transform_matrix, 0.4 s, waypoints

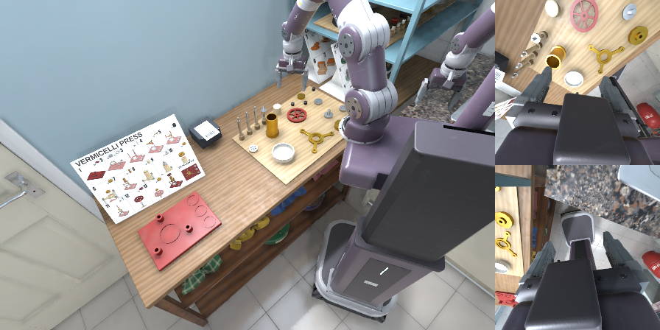R 371 -50 243, 0 0 -100, 0 -100 0, 94. L 319 475 273, 0 0 -100, 0 -100 0, 94. Base. Camera -567 241 948, 53 31 -79, 36 -93 -12
right matrix: 1.000 0.000 -0.002 0.371 0.000 -1.000 0.000 -0.050 -0.002 0.000 -1.000 0.243; gripper: 0.094
left matrix: 1.000 0.000 -0.004 0.319 0.000 -1.000 -0.001 0.475 -0.004 0.001 -1.000 0.273; gripper: 0.094
base: 0.000 0.000 0.000

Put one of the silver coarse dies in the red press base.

right matrix: 1.000 0.000 -0.001 0.370 0.000 -1.000 -0.002 -0.049 -0.001 0.002 -1.000 0.244
left matrix: 1.000 0.000 -0.001 0.318 0.000 -1.000 -0.002 0.475 -0.001 0.002 -1.000 0.273
base: 0.001 0.001 -0.032
